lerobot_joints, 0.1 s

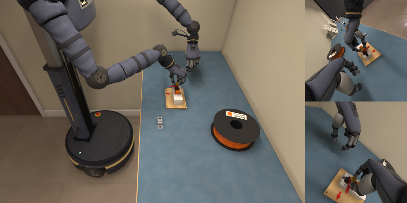R joints 30 14 -50 84 8 -65 40, 565 -40 87, 0 -1 -100, 98 17 0, 9, tips 17 30 124, 15 63 126, 7 45 70, -10 41 61, -22 41 56. L joints 75 17 -117 44 -32 45 94, 619 93 102, 0 0 -100, -11 99 0, 26, tips 15 -27 125, 24 -67 126, 7 -68 125, -10 -40 66, -22 -39 59. Torso joints 829. Base. Camera 533 -863 729, -9 72 -69, 99 13 1
{"right_j1.pos": 29.9, "right_j2.pos": 13.7, "right_j3.pos": -50.2, "right_j4.pos": 84.4, "right_j5.pos": 7.8, "right_j6.pos": -65.2, "right_j7.pos": 40.4, "right_grip.pos": 9, "right_thumb_x.pos": 17.4, "right_thumb_y.pos": 30.0, "right_thumb_z.pos": 124.5, "right_index_x.pos": 15.5, "right_index_y.pos": 62.9, "right_index_z.pos": 125.5, "right_middle_x.pos": 6.7, "right_middle_y.pos": 44.8, "right_middle_z.pos": 70.1, "right_ring_x.pos": -10.1, "right_ring_y.pos": 41.5, "right_ring_z.pos": 61.3, "right_little_x.pos": -21.6, "right_little_y.pos": 40.6, "right_little_z.pos": 55.8, "left_j1.pos": 74.8, "left_j2.pos": 16.8, "left_j3.pos": -116.6, "left_j4.pos": 44.2, "left_j5.pos": -32.4, "left_j6.pos": 45.3, "left_j7.pos": 94.4, "left_grip.pos": 27, "left_thumb_x.pos": 14.8, "left_thumb_y.pos": -26.5, "left_thumb_z.pos": 124.6, "left_index_x.pos": 23.6, "left_index_y.pos": -67.3, "left_index_z.pos": 125.6, "left_middle_x.pos": 6.7, "left_middle_y.pos": -67.5, "left_middle_z.pos": 125.1, "left_ring_x.pos": -9.9, "left_ring_y.pos": -40.3, "left_ring_z.pos": 65.8, "left_little_x.pos": -21.7, "left_little_y.pos": -39.2, "left_little_z.pos": 59.2, "t1.pos": 829.4, "forward.pos": 0.0, "left.pos": 0.0, "turn_left.pos": 0.0}

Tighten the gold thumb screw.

{"right_j1.pos": 29.9, "right_j2.pos": 13.7, "right_j3.pos": -50.2, "right_j4.pos": 84.4, "right_j5.pos": 7.8, "right_j6.pos": -65.2, "right_j7.pos": 40.5, "right_grip.pos": 12, "right_thumb_x.pos": 10.3, "right_thumb_y.pos": 29.0, "right_thumb_z.pos": 124.5, "right_index_x.pos": 22.5, "right_index_y.pos": 63.9, "right_index_z.pos": 125.6, "right_middle_x.pos": 6.6, "right_middle_y.pos": 44.7, "right_middle_z.pos": 69.6, "right_ring_x.pos": -10.2, "right_ring_y.pos": 41.5, "right_ring_z.pos": 60.6, "right_little_x.pos": -21.0, "right_little_y.pos": 40.7, "right_little_z.pos": 55.2, "left_j1.pos": 74.8, "left_j2.pos": 16.9, "left_j3.pos": -116.6, "left_j4.pos": 44.2, "left_j5.pos": -32.4, "left_j6.pos": 45.3, "left_j7.pos": 94.3, "left_grip.pos": 27, "left_thumb_x.pos": 14.8, "left_thumb_y.pos": -26.0, "left_thumb_z.pos": 124.5, "left_index_x.pos": 23.5, "left_index_y.pos": -67.5, "left_index_z.pos": 125.2, "left_middle_x.pos": 6.7, "left_middle_y.pos": -67.7, "left_middle_z.pos": 125.2, "left_ring_x.pos": -9.9, "left_ring_y.pos": -40.4, "left_ring_z.pos": 65.6, "left_little_x.pos": -21.6, "left_little_y.pos": -39.2, "left_little_z.pos": 59.2, "t1.pos": 829.4, "forward.pos": 0.0, "left.pos": 0.0, "turn_left.pos": 0.0}
